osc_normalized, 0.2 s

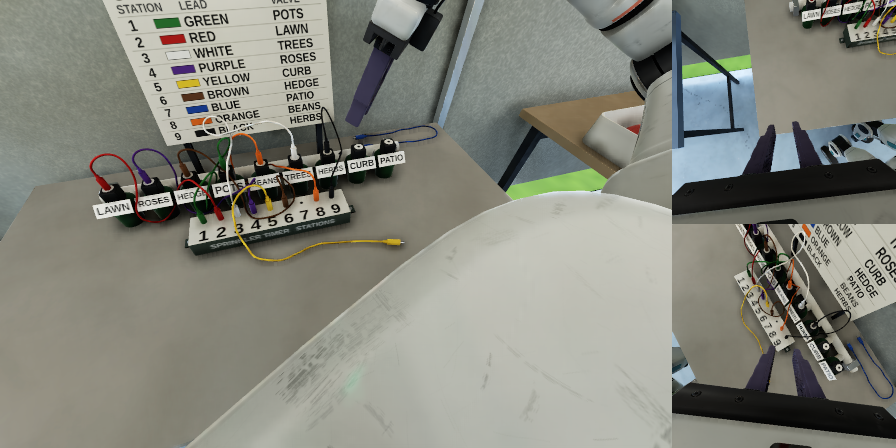R 428 -366 270, 30 15 -94, 44 -90 0, 32. L 428 367 270, 31 -15 -94, -43 -90 0, 32. Base. Head -41 50. Camera 128 -51 494, 48 -43 -76, -66 -75 0

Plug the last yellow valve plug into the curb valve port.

[-0.050, 0.012, -0.067, -0.068, 0.112, 0.040, 0.49, 0.000, 0.000, 0.000, 0.000, 0.000, 0.000, 0.51, 0.000, 0.000, 0.000, 0.000, 0.000]
